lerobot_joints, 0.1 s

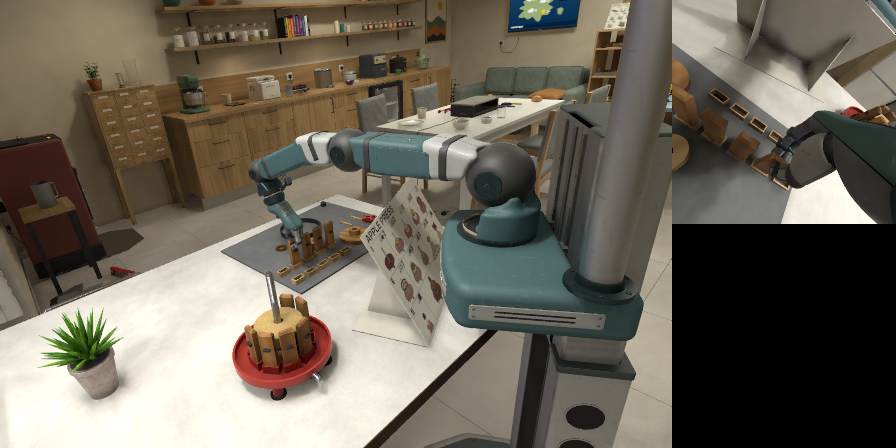R joints 27 82 30 92 -172, 604 -298 100, 16 -18 -97, -81 54 -23, 8, tips 15 34 124, 24 57 125, 7 58 125. Torso joints 728. Base. Camera 153 719 656, 26 -87 -42, -96 -25 -9
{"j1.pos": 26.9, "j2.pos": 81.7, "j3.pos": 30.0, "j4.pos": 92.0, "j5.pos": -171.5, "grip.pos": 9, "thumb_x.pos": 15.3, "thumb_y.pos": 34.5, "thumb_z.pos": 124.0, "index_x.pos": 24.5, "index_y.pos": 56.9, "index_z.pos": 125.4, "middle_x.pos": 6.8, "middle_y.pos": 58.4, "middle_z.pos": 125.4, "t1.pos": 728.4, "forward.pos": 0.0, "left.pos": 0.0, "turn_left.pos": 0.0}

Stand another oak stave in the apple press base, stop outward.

{"j1.pos": 26.4, "j2.pos": 80.0, "j3.pos": 32.4, "j4.pos": 91.2, "j5.pos": -171.0, "grip.pos": 0, "thumb_x.pos": 16.4, "thumb_y.pos": 46.3, "thumb_z.pos": 120.2, "index_x.pos": 22.9, "index_y.pos": 51.2, "index_z.pos": 123.6, "middle_x.pos": 6.1, "middle_y.pos": 52.4, "middle_z.pos": 122.7, "t1.pos": 728.5, "forward.pos": 0.0, "left.pos": 0.0, "turn_left.pos": 0.0}
